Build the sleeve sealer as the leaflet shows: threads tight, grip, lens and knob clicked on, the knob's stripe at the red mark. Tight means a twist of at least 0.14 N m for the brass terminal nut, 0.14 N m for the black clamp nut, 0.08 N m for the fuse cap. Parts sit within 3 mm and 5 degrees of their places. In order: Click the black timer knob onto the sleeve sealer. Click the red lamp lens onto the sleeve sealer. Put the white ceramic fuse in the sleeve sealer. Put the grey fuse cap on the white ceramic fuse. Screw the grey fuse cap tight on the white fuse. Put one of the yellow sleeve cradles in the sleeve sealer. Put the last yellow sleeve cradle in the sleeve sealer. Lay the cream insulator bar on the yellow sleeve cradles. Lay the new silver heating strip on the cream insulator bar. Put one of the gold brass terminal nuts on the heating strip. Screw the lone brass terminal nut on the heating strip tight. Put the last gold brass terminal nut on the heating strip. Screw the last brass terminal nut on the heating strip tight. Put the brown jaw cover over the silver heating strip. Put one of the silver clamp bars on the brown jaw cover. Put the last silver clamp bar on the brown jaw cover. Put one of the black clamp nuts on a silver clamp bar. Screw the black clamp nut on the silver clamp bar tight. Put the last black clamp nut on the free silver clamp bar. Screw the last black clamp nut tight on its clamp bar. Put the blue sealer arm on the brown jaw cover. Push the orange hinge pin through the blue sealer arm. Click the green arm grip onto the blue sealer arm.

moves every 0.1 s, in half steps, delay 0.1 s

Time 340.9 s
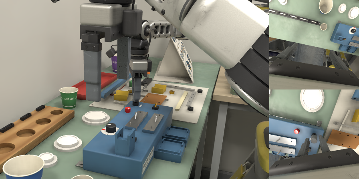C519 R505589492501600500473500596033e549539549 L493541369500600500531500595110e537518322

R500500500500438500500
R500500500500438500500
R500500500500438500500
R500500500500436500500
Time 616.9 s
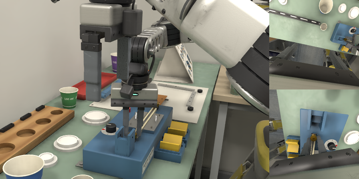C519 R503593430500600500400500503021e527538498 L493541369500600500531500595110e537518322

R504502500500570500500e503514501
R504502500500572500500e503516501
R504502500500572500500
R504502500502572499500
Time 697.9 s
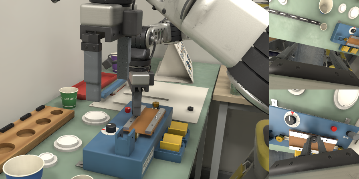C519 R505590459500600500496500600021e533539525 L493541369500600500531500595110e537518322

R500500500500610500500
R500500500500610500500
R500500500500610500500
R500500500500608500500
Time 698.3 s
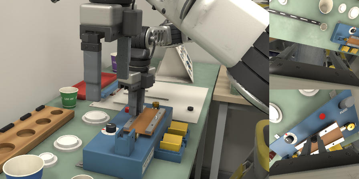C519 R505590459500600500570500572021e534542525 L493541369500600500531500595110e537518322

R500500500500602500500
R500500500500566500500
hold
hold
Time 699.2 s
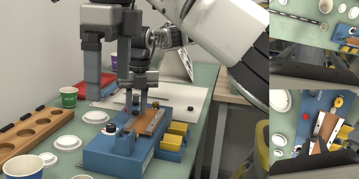C519 R505590459500600500598500521029e534545524 L493541369500600500531500595110e537518322

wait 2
R500500500500478500500
R500500500500438500500
R500500500500408500500
R500500500500400500500
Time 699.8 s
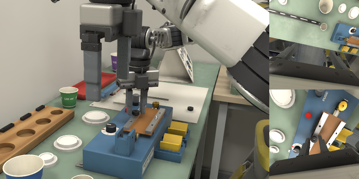C519 R505590459500600500592500540029e534544524 L493541369500600500531500595110e537518322

R500500500500398500500
R501500502500398500500
R500500500500398500500
R498500501500398500500
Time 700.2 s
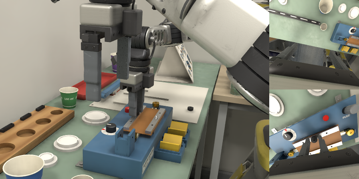C519 R505590459501600500540500592029e533541525 L493541369500600500531500595110e537518322

R498500501500398500500
R500500500500398500500
R500498500498398501500
R499500498500398500500
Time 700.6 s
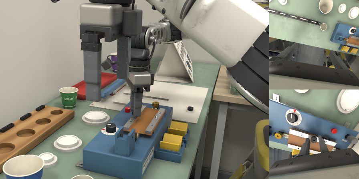C519 R505590459500600500467500594029e533538525 L493541369500600500531500595110e537518322

R500500500500400500500
R500500500500400500500
R500500500500398500500
R500500500500398500500
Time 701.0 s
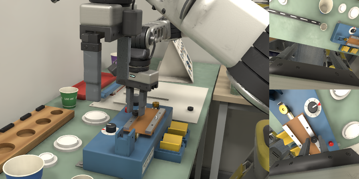C519 R505590459500600500412500547029e533536525 L493541369500600500531500595110e537518322

R500500500500398500500
R500500500500398500500
R500500500500398500500
R500500500500398500500
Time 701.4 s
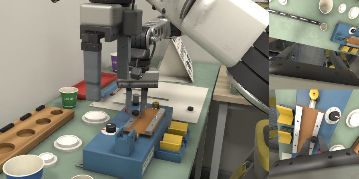C519 R505590459500600500403500474029e532534525 L493541369500600500531500595110e537518322

R500500500500398500500
R500500500500398500500
R500500500500398500500
R500500500500398500500
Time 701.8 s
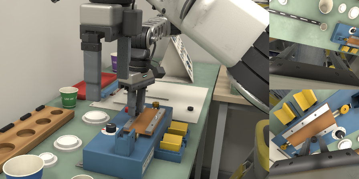C519 R505590459499600500447500415029e532532526 L493541369500600500531500595110e537518322

R501500502502398499500
R501500502502400499500
R500500500500400500500
R500500500500398500500
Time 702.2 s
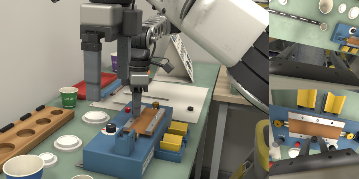C519 R505590459500600500518500402029e532531526 L493541369500600500531500595110e537518322

R500500500500420500500
R500500500500460500500
R500500500
hold
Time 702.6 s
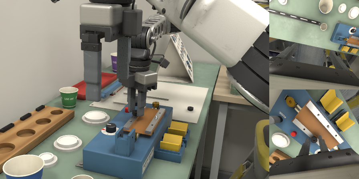C519 R505590459500600500567500426029e532530526 L493541369500600500531500595110e537518322

hold
R500500500500500500490
hold
hold
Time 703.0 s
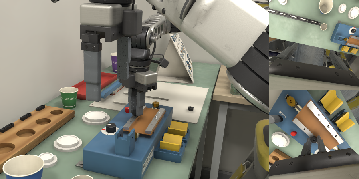C519 R505590459500600500567500426021e532530526 L493541369500600500531500595110e537518322

hold
R500500500500500500497
hold
R500500500500516500500
R500500500500544500500
R500500500500564500500
R500500500500570500500
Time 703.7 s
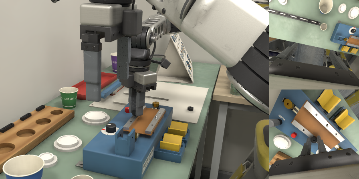C519 R505590459500600500556500417021e532530526 L493541369500600500531500595110e537518322

R500500500500570500500
R500500500500572500500
R500500500500572500500
R500500500500570500500
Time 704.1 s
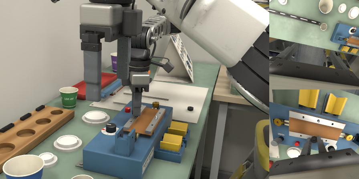C519 R505590459500600500507500400021e532531526 L493541369500600500531500595110e537518322

R500500500500570500500
R500500500500572500500
R500500500500572500500
R500500500500570500500
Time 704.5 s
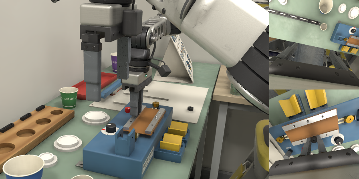C519 R505590459500600500456500410021e532532526 L493541369500600500531500595110e537518322

R500500500500570500500
R500502500500572500500
R499502498500572500500
R500502500500570500500e502516499
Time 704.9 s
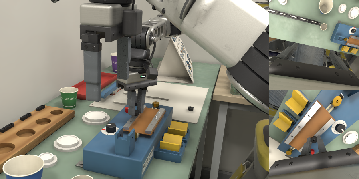C519 R505590459500600500417500444021e532533526 L493541369500600500531500595110e537518322

R500502500500570500500e503516501
R500502500500572500500e501508502
R500502500500572500500
R500502500500570500500
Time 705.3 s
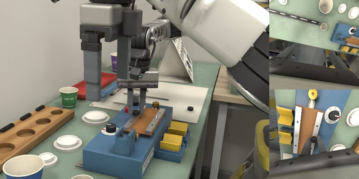C519 R505590459500600500400500493021e532535525 L493541369500600500531500595110e537518322

R500502500500570500500
R500502500500572500500
R500500500500572500500
R500500500500570500500
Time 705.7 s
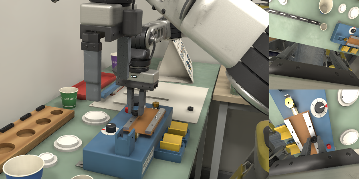C519 R505590459500600500410500544021e533536525 L493541369500600500531500595110e537518322

R500502500500570500500
R500502500500572500500
R500502500500572500500
R500502500500570500500
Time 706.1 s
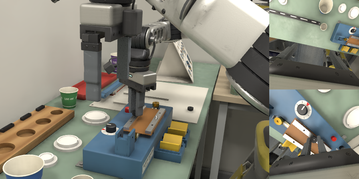C519 R505590459500600500444500583021e533538525 L493541369500600500531500595110e537518322

R500502500500570500500
R501502502500572500500
R501502502500572500500
R500502500500570500500
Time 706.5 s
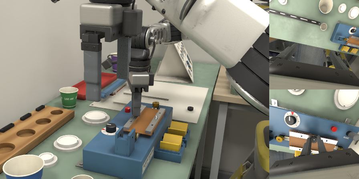C519 R505590459500600500493500600021e533539525 L493541369500600500531500595110e537518322

R500502500500570500500
R500502500500572500500
R500502500502572499500
R500502500500570500500
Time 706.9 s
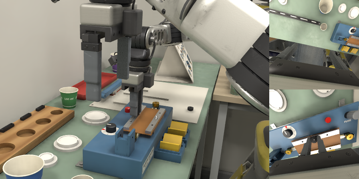C519 R505590459500600500544500590021e533541525 L493541369500600500531500595110e537518322

R500502500500570500500
R500502500500572500500
R500500500500572500500
R502500499500570500500
